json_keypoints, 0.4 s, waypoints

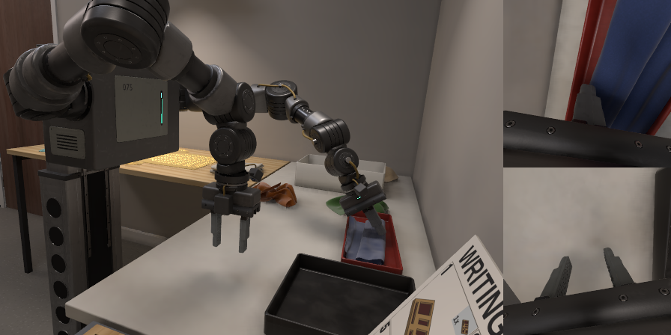R 494 -177 853, 0 0 -100, 100 0 0, 50. L 787 144 822, 58 0 -81, -81 -6 -58, 0. Base. Camera 765 -765 1161, -36 91 -22, 93 38 5
{"right": {"points": [493.7, -177.2, 973.5, 458.9, -176.7, 853.4, 528.6, -176.8, 853.5]}, "left": {"points": [717.1, 144.3, 919.8, 779.1, 143.3, 816.6, 795.3, 144.5, 828.2]}, "base": [0.0, 0.0, 0.000]}

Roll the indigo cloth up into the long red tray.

{"right": {"points": [493.8, -177.1, 973.3, 459.1, -176.6, 853.3, 528.7, -176.7, 853.3]}, "left": {"points": [718.4, 144.0, 909.6, 780.6, 143.1, 806.5, 797.0, 144.3, 818.3]}}
